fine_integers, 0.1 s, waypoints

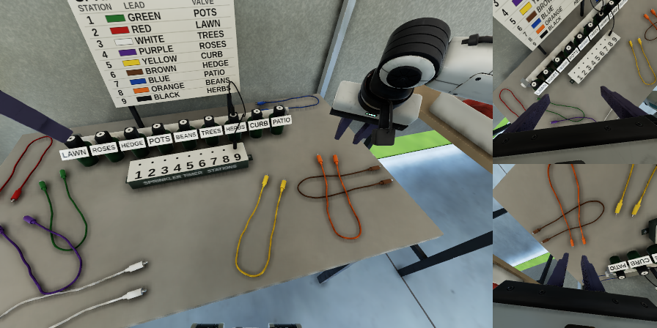R 521 -250 162, 42 -18 -89, 39 92 0, 32. L 427 368 278, 31 -15 -94, -43 -90 0, 128. Base. Head 0 50. Camera 147 0 497, 64 0 -76, 0 -100 0
52082,-25018,16247,5295,26227,-1258,3195,42745,36839,27764,29439,-6721,5154,12800,0,0,0,24,8700

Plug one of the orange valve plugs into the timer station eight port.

52496,-24256,11657,1712,24633,-452,3195,42746,36832,27753,29341,-6643,5124,12800,-2,4,0,47,8684
